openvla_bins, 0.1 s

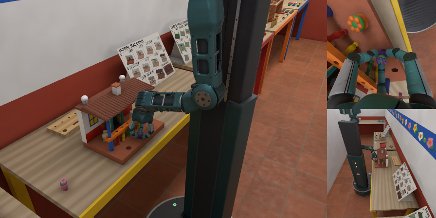R -103 109 1196, -16 78 60, -5 60 -80, 22, tips 0 -18 152, 18 10 152, -17 10 152. Base. Camera 774, 0 -85 -53

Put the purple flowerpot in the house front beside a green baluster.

129 129 128 128 128 128 12 128 128 128 128 128 128 128 128 128 128 128 128
